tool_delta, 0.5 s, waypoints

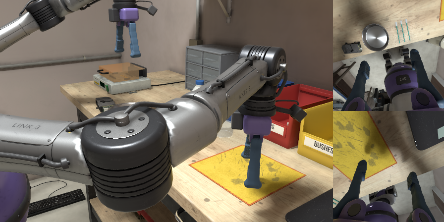R 170 317 537, 0 100 0, -19 0 -98, 100. L -119 137 907, 0 100 0, 53 0 -85, 100. Camera 391, 0 34 94, 100 1 0

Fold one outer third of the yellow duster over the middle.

R503500551500500500440 L500500500
